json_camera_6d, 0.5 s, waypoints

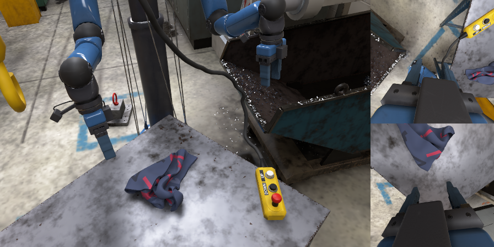R -219 68 799, 21 86 46, 39 35 -85, 71. L 280 -147 937, 14 83 54, -71 46 -54, 52. Camera 1623, -6 -74 -67
{"right": {"position": [-0.219, 0.068, 0.799], "rotation": [0.895, -0.360, 0.263, 0.392, 0.355, -0.849], "gripper": 0.071}, "left": {"position": [0.280, -0.147, 0.937], "rotation": [0.695, 0.302, -0.653, -0.705, 0.464, -0.536], "gripper": 0.052}}

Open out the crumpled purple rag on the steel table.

{"right": {"position": [-0.211, 0.072, 0.792], "rotation": [0.824, -0.408, 0.394, 0.520, 0.267, -0.811], "gripper": 0.071}, "left": {"position": [0.281, -0.150, 0.935], "rotation": [0.716, 0.273, -0.643, -0.682, 0.470, -0.560], "gripper": 0.052}}
